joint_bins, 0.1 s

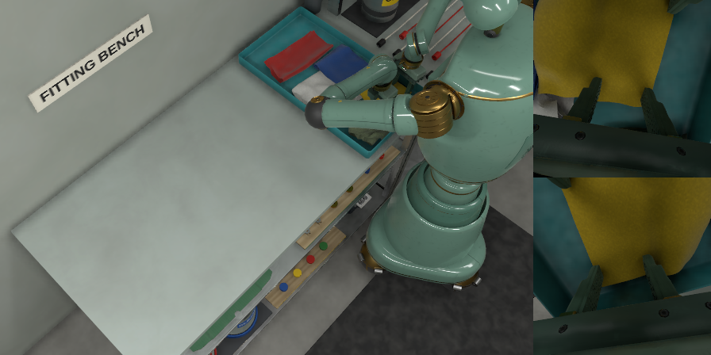R joints 86 29 -113 127 83 -85 48, 347 -83 785, 1 7 -100, 99 -14 0, 52. L joints 75 25 -99 119 84 -88 25, 361 22 785, -2 -19 -98, -99 14 -1, 52. Torso joints 288. Base. Camera -154 1151 2330, 33 -36 -87, -73 -68 1

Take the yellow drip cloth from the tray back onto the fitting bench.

127 128 128 127 127 128 128 121 128 128 128 128 127 128 128 120 128 128 128 128
